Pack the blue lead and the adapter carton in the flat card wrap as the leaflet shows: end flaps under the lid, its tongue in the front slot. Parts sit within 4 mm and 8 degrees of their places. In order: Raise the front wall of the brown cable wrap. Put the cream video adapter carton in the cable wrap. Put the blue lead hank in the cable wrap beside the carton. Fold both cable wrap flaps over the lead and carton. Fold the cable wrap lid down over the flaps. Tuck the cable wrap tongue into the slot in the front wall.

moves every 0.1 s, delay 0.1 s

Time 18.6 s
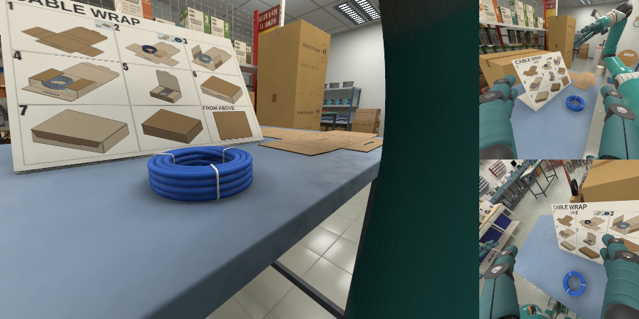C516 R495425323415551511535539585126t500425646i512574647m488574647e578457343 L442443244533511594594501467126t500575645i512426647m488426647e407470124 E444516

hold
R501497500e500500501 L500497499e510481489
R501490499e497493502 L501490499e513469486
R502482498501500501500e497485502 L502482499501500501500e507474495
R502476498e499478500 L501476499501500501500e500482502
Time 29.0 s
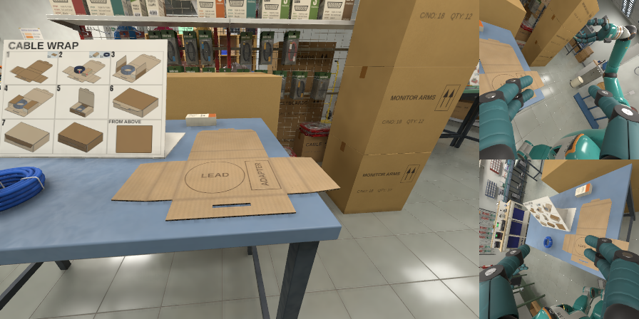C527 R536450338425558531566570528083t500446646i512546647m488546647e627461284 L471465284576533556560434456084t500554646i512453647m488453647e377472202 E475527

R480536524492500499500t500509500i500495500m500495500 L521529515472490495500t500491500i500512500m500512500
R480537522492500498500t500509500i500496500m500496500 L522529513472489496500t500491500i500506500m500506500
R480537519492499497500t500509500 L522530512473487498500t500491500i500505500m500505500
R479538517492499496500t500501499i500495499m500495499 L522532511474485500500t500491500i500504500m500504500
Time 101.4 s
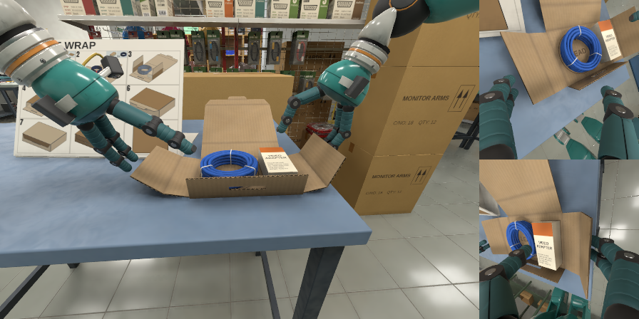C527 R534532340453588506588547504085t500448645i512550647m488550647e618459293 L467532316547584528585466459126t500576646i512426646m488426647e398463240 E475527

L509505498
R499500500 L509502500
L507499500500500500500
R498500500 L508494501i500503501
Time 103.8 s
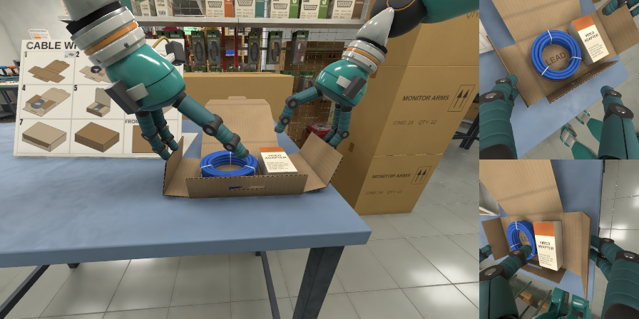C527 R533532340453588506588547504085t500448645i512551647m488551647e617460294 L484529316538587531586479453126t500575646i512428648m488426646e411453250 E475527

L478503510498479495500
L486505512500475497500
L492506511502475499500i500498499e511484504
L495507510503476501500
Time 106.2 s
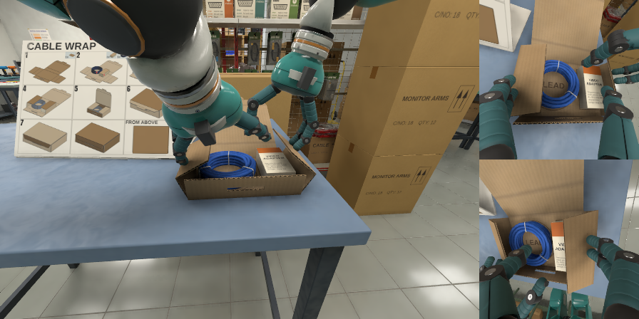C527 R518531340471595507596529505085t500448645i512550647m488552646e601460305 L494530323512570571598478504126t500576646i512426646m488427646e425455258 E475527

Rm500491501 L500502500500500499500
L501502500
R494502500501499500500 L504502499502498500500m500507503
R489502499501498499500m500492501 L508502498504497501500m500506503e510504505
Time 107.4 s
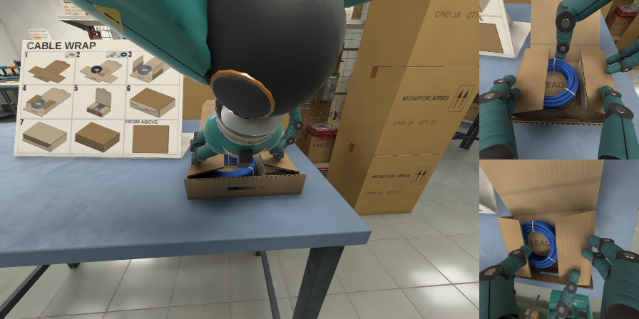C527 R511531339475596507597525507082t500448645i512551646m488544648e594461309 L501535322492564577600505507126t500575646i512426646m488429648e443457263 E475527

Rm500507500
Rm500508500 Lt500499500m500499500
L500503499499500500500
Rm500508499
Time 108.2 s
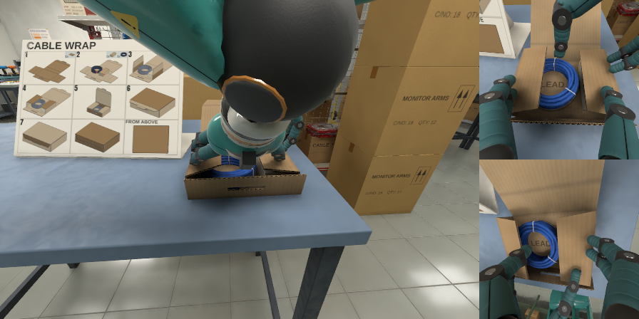C527 R511531339474596507597525506085t500448645i512551647m488552647e595461308 L501535322491563577600506507126t500575645i512426646m488425646e445457264 E475527

R516480524493518510500t500480500i500519500m500521498 L502503500
R518485531492523513500t500486500m500510500 Lm500504501
R518494533490526514500m500500502 L501504500
R518497534490527514500
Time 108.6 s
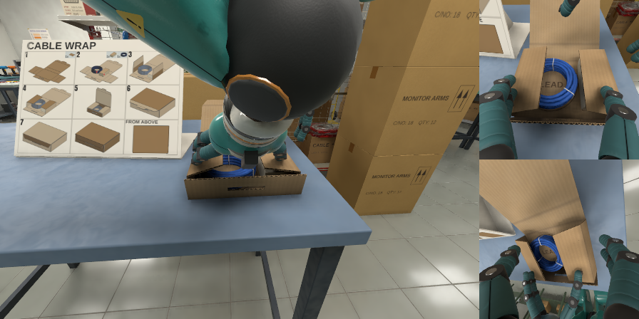C527 R518525350461592506589539476126t500429645i512570647m488574645e601461306 L502535322491564577600506507126t500575645i512426646m488425646e446457264 E475527

R519496535490528514500
R519497534490527514500
R519498534490527515500
R517499533490526515500e505506498
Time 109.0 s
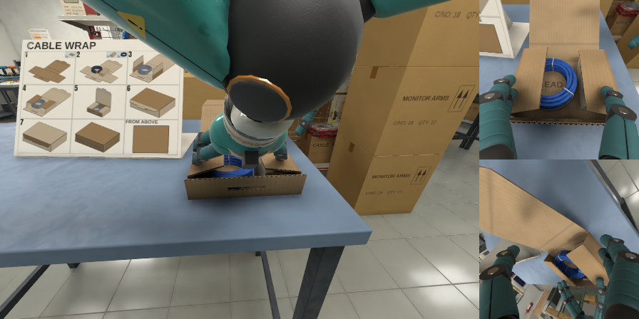C527 R526523365446583511561548437125t500428645i512571646m488571647e605464303 L502535322491564577600506507126t500575645i512426646m488426646e446457264 E475527

R516503534490525515500 Lt500500501m500504502
R513510534489525517500
R511515534489524519500
R510519534490523519500
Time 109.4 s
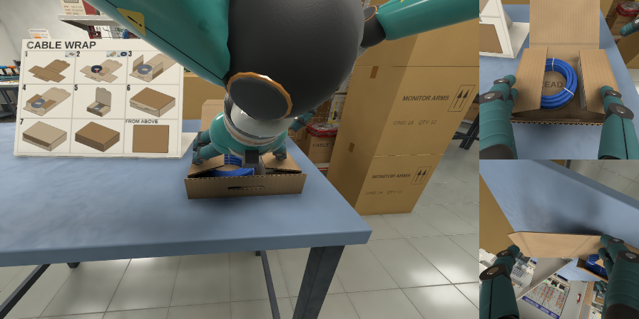C527 R532525380432571521521545413125t500428645i512571646m488571647e606468303 L502535322491564577600506507126t500575646i512426646m488426647e445457264 E475527

R509521534490523519500
R508521534490523520500
R508521534490523520500
R508520534490523519500 Lm500503501
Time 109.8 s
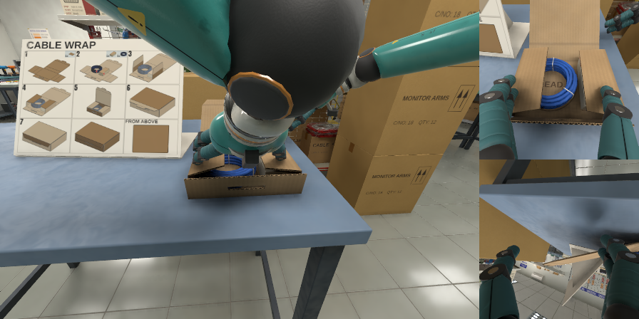C527 R535533395423553536478531407125t500428645i512571647m488571647e602482304 L502535322491564577600506507126t500575646i512426646m488426647e446457264 E475527

R503517527492519515500 Lt500500499
R491509515496510508500
R482502507
R479500504
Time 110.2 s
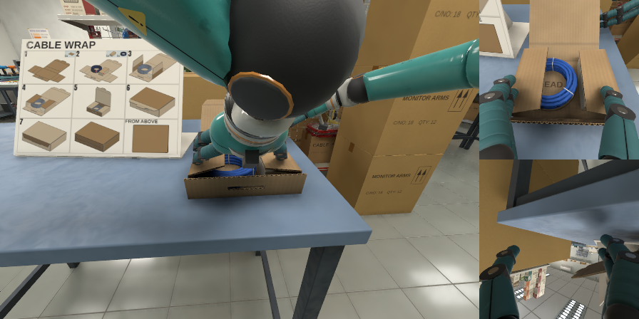C527 R534538404423544547454515412125t500428645i512571647m488571647e593492306 L502535322491564577600506507126t500575645i512426646m488426647e446457264 E475527

R482501503
R491501501
hold
Lt500499501
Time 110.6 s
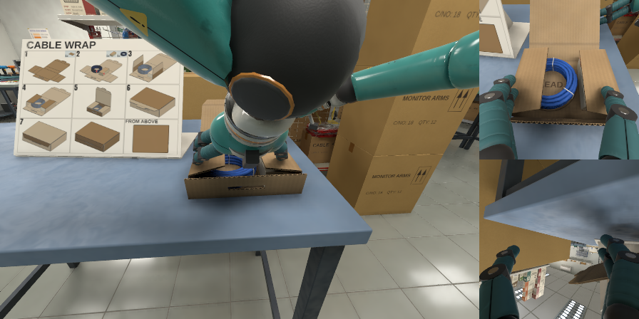C527 R529538405424544547454516412125t500428645i512571647m488571647e589492308 L502535322491564577600506507126t500576645i512426646m488426647e446457264 E475527

hold
R499493498499499501500 Lt500499501
R498477493496495502500
R497464488495491503500
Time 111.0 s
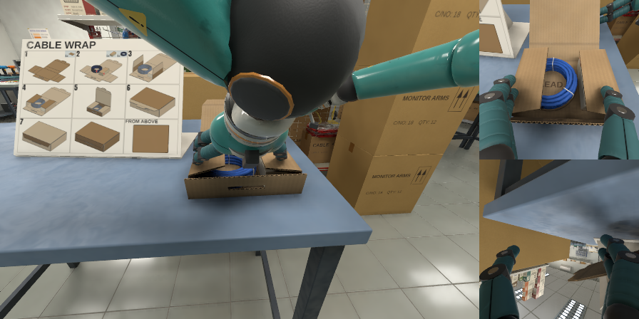C527 R528536404423544546456514411125t500428645i512571647m488571647e590491308 L502535322491564577600506507126t500575646i512426646m488426647e446457264 E475527

R496462483494488503500
R495466479494486503500 Lm500502500
R495468476494485503500
R494470473495485503500m500500499 L499504499501500501500
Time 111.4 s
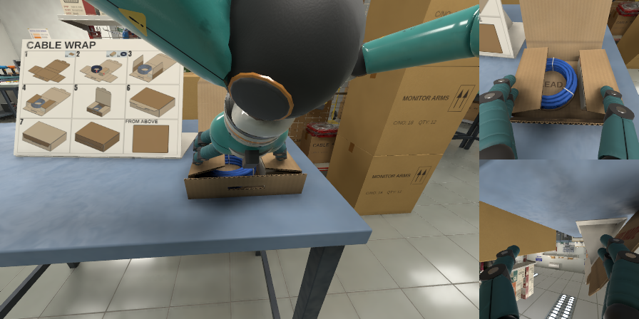C527 R526520396414543527472505404125t500428645i512571647m488570647e593483308 L502535322491564577600506507126t500575646i512426646m488426646e446457264 E475527

R492470472497486502500m500501499 L499504498505500501500m500502501
R491471472498486501500 L500504497508500502500t500499500
R491471471499487501500 L500504496510501502500
R490476470498487500500 L500505496510501502500
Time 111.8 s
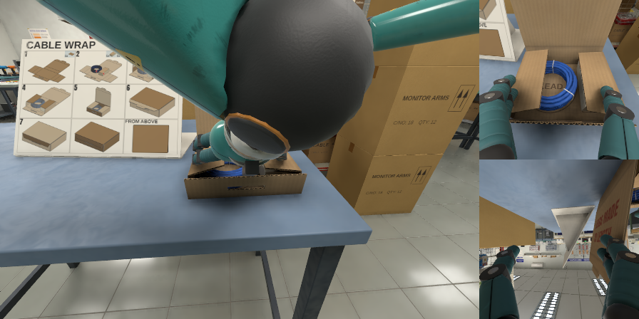C527 R523507383409542507492501400124t500428645i512571647m488569647e596477308 L502535322491556582600506507126t500575646i512426646m488426646e446459264 E475527

R490482466497486499500m500503499 L500505496509500502500
R491491464495487496500 L500505497509501502500
R493503463491489493500m500501500 L500505496510501502500e511507501
R494514464489492491500m500499500 L500505496508501501500e513502500
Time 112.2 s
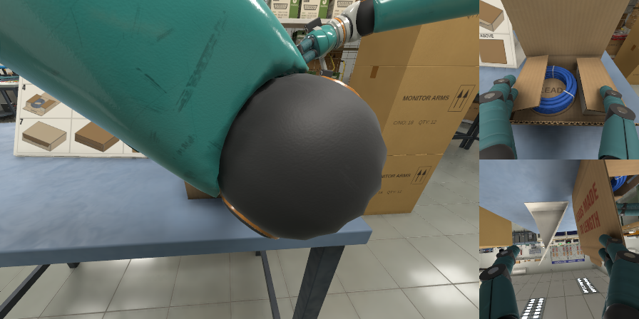C527 R519501368412545488511495401125t500428645i512569647m488571646e599472307 L502535321491542590600507507126t500574646i512426646m488426646e449463265 E475527

R495523467488496490500 L500504498t500501499
R494529471487498488500i500503499
R491533474487500487500
R486532477490500485500i500503499e491497505 Lt500502500
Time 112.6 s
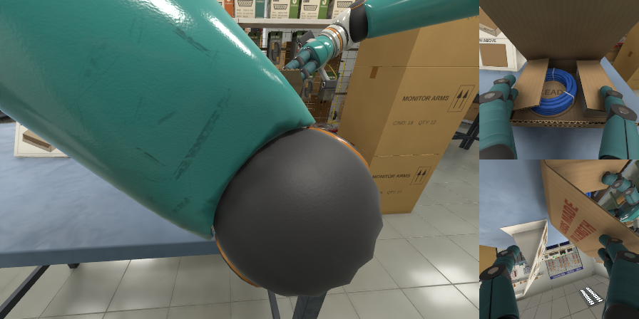C527 R516512354421555474514474404124t500428645i512569647m488570646e601471306 L502536320491537593600507507126t500574645i512426646m488426646e452463265 E475527

R481531479493500483500i500503499 Lm500501501
R482524484496500486500
R491513492498500493500i500501500 Lm500501501
R498504499500501498500
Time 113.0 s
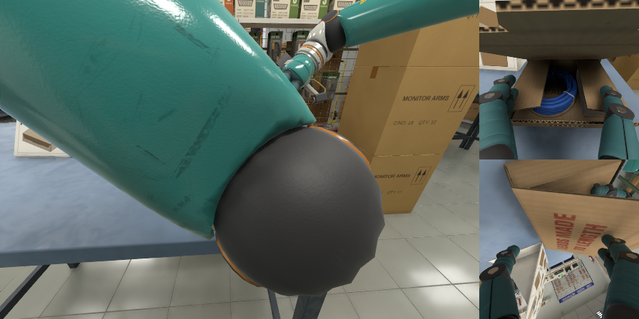C527 R510523346433567467507463408126t500428645i512573646m488570646e596470308 L502536320491537593600507507126t500575646i512426646m488427647e452463265 E475527

Ri500499500 Lt500502499
Ri500498501
R500500500i500497501
Lt500507497i500496498m500493497
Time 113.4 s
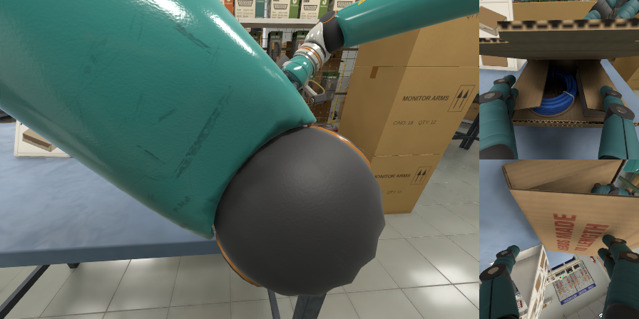C527 R510524346434568468506462408126t500428645i512573646m488570646e595470309 L502536320491537593600507507126t500575646i512426646m488426647e452463265 E475527

Ri500496501 Lt500510495m500489495
Lt500512493m500486493
Ri500496501 Lm500489494
Lt500504498i500499500m500498499
